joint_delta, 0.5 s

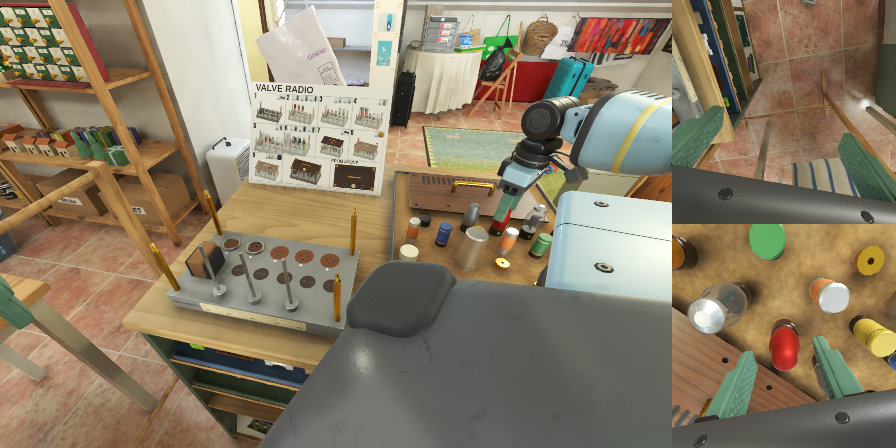R joints 106 127 -87 97 96 -84 -17, 139 -714 930, 0 0 -100, 23 97 0, 55. L joints 138 17 -80 96 -68 104 -97, 431 32 1133, 0 0 -100, 0 100 0, 110. Torso joints 403. Base. Head -55 40. Camera 164 -70 1318, 44 -63 -64, -82 -57 0

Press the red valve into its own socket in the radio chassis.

R519491434501481549505500 L499501500501500499500500 B500500500 E500500
